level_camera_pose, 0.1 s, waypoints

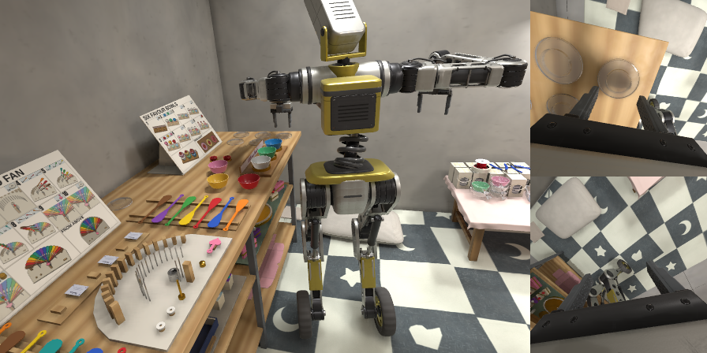R 680 386 1336, 1 100 0, 78 0 -63, 95. L 51 485 1659, 1 100 -1, 95 -1 -31, 68. Base. Camera 552, -4 43 90, 100 9 0
R670597584501600500578500437095 L513621665501600499595499469068 B500500500

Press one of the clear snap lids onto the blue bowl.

R670596584 L513622667501600500595499469068
